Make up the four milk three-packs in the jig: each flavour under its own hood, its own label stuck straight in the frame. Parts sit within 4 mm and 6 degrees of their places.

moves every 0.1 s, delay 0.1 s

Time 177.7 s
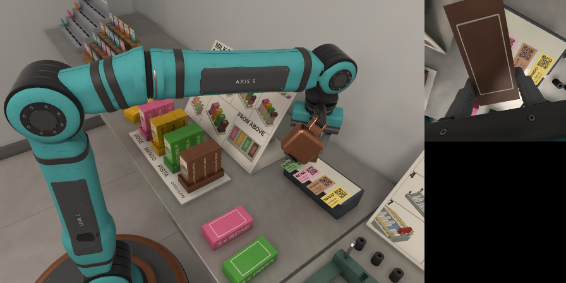C541 R559629400501600505596500473055

R475495493500477500500
R476495495500478500500
R477495497500478500500
R477496498500478500500
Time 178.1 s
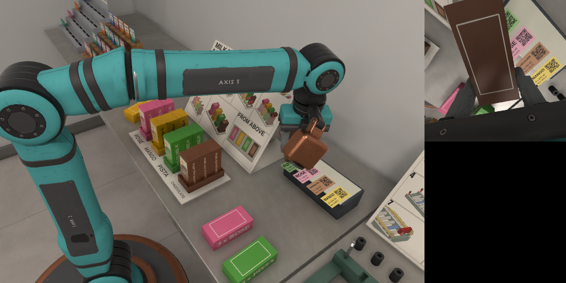C541 R551627397500600506600500500055

R478496499500477500500
R479497499500477500500
R480497500500477500500
R479497500500477500500
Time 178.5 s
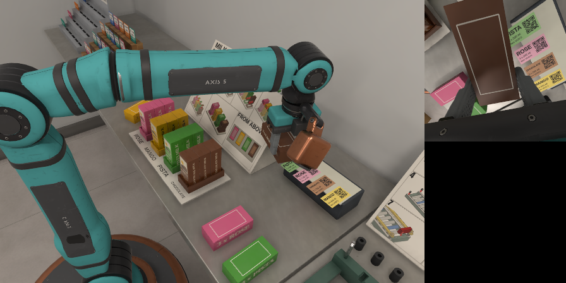C541 R544626397498600505596500527055

R479497501500477500500
R478497501500478500500
R479497501500478500500
R479498501500478500500
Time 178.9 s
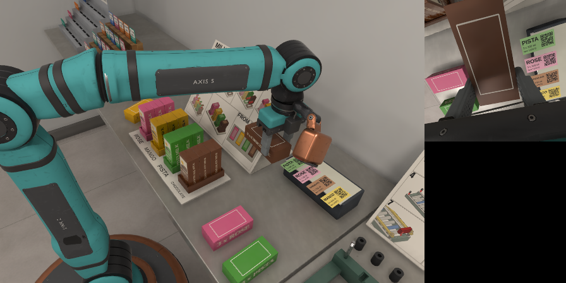C541 R537626397497600505586500551055

R480498501500477500500
R480498501500477500500
R481498502500477500500
R481499502500477500500
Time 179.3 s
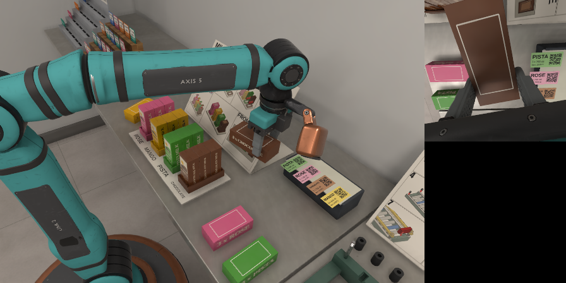C541 R531625398496600504569500572055

R480499502500477500500
R480498502500477500500
R480498502501478500500
R480498503501478500500
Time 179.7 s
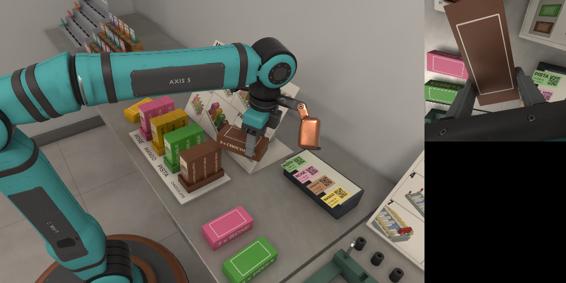C541 R524625398495600502547501588055

R479499504501478500500
R479499505500477500500
R480499506500477500500
R480498506500477500500
